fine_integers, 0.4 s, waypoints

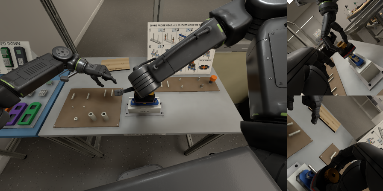R 430 -63 136, 0 0 -100, 100 -9 0, 23, tips 7 21 104, 21 57 105, 6 58 106, -8 34 49, -17 32 45. L 518 61 133, -15 -40 -90, 32 84 -43, 46, tips 12 1 103, 13 -79 103, 5 -36 62, -8 -33 55, -18 -32 50. Base. Head -13 53. Camera 126 -16 534, 58 -14 -80, -23 -97 0
43031,-6290,13594,-23152,-21235,-29,2337,708,2121,10383,2097,5654,10502,583,5782,10603,-818,3356,4943,-1722,3239,4514,51774,6132,13316,-5399,-29401,6639,4575,1225,55,10267,1303,-7947,10332,549,-3615,6192,-835,-3333,5496,-1796,-3237,4974,0,0,0,-2284,9311

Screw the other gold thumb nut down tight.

43029,-6281,13594,-23153,-21231,-23,3873,1101,1363,10386,2046,6460,10502,580,6552,10499,-818,3356,5193,-1737,3289,4856,51775,6127,13314,-5399,-29401,6630,4561,1204,66,10250,1310,-7886,10329,550,-3616,6202,-845,-3338,5439,-1772,-3228,4966,-2,1,1,-2273,9299
